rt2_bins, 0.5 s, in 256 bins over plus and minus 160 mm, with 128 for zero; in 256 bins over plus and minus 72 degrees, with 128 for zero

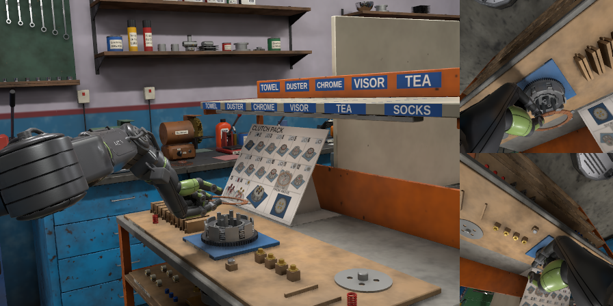R 499 -262 180, 99 4 -10, -11 23 -97, 1, tips 15 35 124, 16 58 126, 6 44 74, -10 40 66, -22 39 60. L 558 -96 132, 98 -1 -20, 20 11 97, 0, tips 15 -40 124, 17 -53 126, 6 -45 63, -10 -43 56, -22 -42 50. Base. Camera 70 -1104 398, 48 87 -14, 87 -49 -5

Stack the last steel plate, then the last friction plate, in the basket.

0 128 127 128 128 128 128 253 128 128 128 128 128 128 128 128 128 128 128 128 128 128 128 129 124 117 128 128 128 254 128 128 128 128 128 128 128 128 128 128 128 128 128 128 128 128 128 128
